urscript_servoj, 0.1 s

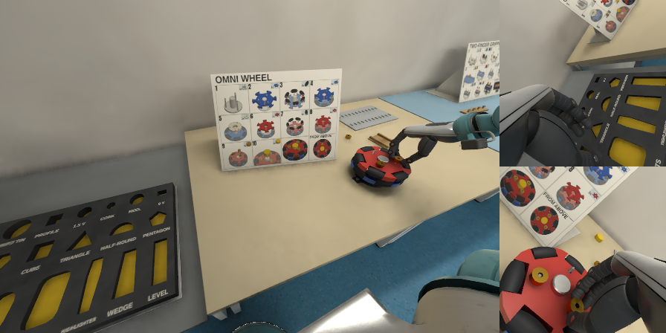R joints 136 120 -102 110 83 -74 -4, 358 -583 89, 2 0 -100, 99 -10 2, 13, tips 14 33 124, 24 62 125, 6 60 124. L joints -12 75 61 131 104 -89 0, 363 361 173, 0 0 -100, -82 58 0, 31, tips 15 -24 125, 24 -70 126, 6 -70 125. Torso joints 208. Base. Head -23 44. Camera 187 -31 414, 66 -27 -70, -38 -92 0
servoj([2.3739, 2.0893, -1.7755, 1.9236, 1.4532, -1.2886, -0.0650]) # right
rq_move(220) # right
set_thumb([0.014, 0.033, 0.124]) # right
set_index([0.024, 0.062, 0.125]) # right
set_middle([0.006, 0.060, 0.124]) # right
servoj([-0.2094, 1.3083, 1.0660, 2.2931, 1.8172, -1.5462, -0.0022]) # left
rq_move(172) # left
set_thumb([0.015, -0.024, 0.125]) # left
set_index([0.024, -0.070, 0.126]) # left
set_middle([0.006, -0.070, 0.125]) # left
set_torso([0.208])
set_base([0.000, 0.000, 0.0000])
set_head([-0.3935, 0.7734])

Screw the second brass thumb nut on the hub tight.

servoj([2.3376, 2.0814, -1.7939, 2.1193, 1.0906, -1.3688, 0.6081]) # right
rq_move(254) # right
set_thumb([0.017, 0.044, 0.120]) # right
set_index([0.023, 0.057, 0.123]) # right
set_middle([0.006, 0.057, 0.123]) # right
servoj([-0.2099, 1.3097, 1.0644, 2.2907, 1.8173, -1.5450, -0.0036]) # left
set_middle([0.006, -0.069, 0.125]) # left
set_base([0.000, 0.000, 0.0001])
set_head([-0.3907, 0.7734])
